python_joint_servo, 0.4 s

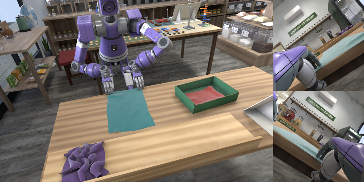R joints 22 29 -42 123 -56 -52 73, 459 -98 -7, 68 0 -74, 74 0 68, 42, tips 15 19 124, 21 76 125, 4 76 125, -13 75 121. L joints 101 35 -132 124 -28 -100 123, 464 104 -7, 64 0 -77, -77 0 -64, 45, tips 15 -17 124, 21 -78 126, 4 -78 125, -12 -76 122. Torso joints 383. Base. Camera 1446 -86 658, -81 14 -57, 22 97 -7
right.servo_j([0.381, 0.510, -0.732, 2.143, -0.976, -0.906, 1.281])
right.gripper.move(0.042)
right.move_thumb(0.015, 0.019, 0.124)
right.move_index(0.021, 0.076, 0.125)
right.move_middle(0.004, 0.076, 0.125)
right.move_ring(-0.013, 0.075, 0.121)
left.servo_j([1.755, 0.603, -2.308, 2.165, -0.480, -1.741, 2.154])
left.gripper.move(0.045)
left.move_thumb(0.015, -0.017, 0.124)
left.move_index(0.021, -0.078, 0.126)
left.move_middle(0.004, -0.078, 0.125)
left.move_ring(-0.012, -0.076, 0.122)
torso.move(0.383)
base.move(0.000, 0.000, 0.000)

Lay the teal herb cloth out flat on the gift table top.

right.servo_j([0.348, 0.512, -0.736, 2.143, -1.044, -0.895, 1.325])
right.gripper.move(0.039)
right.move_thumb(0.015, 0.020, 0.125)
right.move_index(0.021, 0.074, 0.125)
right.move_middle(0.004, 0.075, 0.125)
left.servo_j([1.661, 0.617, -2.277, 2.154, -0.604, -1.787, 2.114])
left.gripper.move(0.038)
left.move_thumb(0.015, -0.022, 0.124)
left.move_index(0.021, -0.073, 0.125)
left.move_middle(0.004, -0.074, 0.125)
left.move_ring(-0.012, -0.073, 0.122)
torso.move(0.384)
